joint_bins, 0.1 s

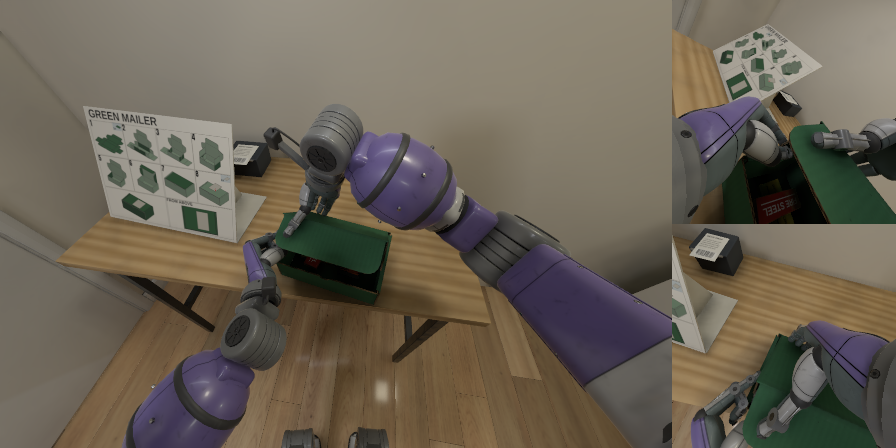R joints 84 14 -59 101 48 -100 94, 480 71 944, -29 41 -86, 87 -26 -42, 96, tips 17 -26 115, 21 118 116, 4 120 116, -12 117 115. L joints 14 24 -33 129 -51 -56 143, 464 111 914, 83 -49 -26, -51 -86 0, 0, tips 14 -39 124, 17 -51 125, 6 -45 62, -10 -43 56. Torso joints 430. Base. Head 0 50. Camera 164 0 1308, 64 0 -76, 0 -100 0

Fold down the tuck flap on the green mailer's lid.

128 129 126 131 125 127 129 255 128 128 128 128 128 128 128 128 128 128 128 128 128 128 128 128 128 128 128 0 128 128 128 128 128 128 128 128 128 128 128 128 128 128 128 128 128 128
